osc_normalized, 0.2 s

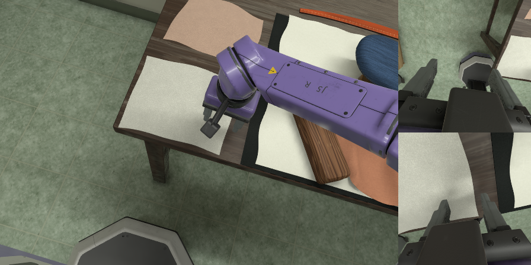R 476 -123 46, 0 0 -100, -8 -100 0, 57. L 557 275 243, 0 0 -100, 0 -100 0, 94. Camera 198 -89 646, 36 1 -93, 27 -96 9

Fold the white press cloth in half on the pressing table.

[-0.002, 0.000, -0.004, 0.000, 0.000, 0.000, -0.21, -0.004, 0.003, -0.001, 0.000, 0.000, 0.000, -1.00]
